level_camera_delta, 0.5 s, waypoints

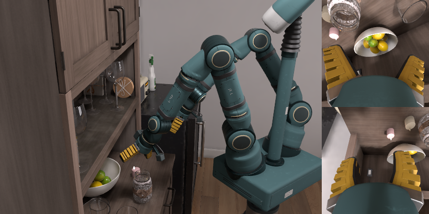R 53 716 1440, -52 84 13, -4 13 -99, 60. L -104 737 1190, -52 84 17, -68 -29 -67, 87. Camera 970, 0 40 92, 100 0 0

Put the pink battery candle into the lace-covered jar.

R378653478483443516499 L523572473558530521500
